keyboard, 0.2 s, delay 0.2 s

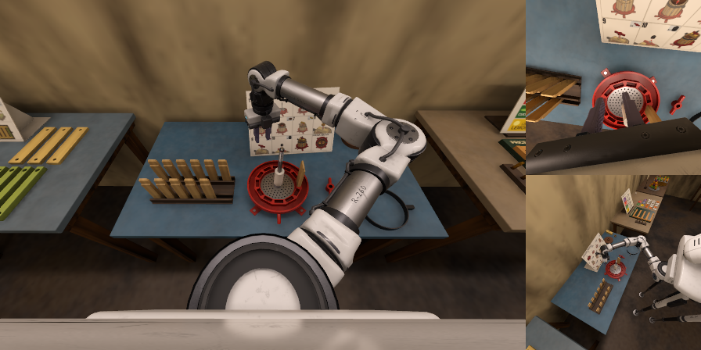R -2 480 515, -1 100 0, 92 1 39, 32. Base. Head 0 54. Camera 1466, 0 81 58, 100 0 0

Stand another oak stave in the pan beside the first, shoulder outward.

> a20 f2 s4 e18
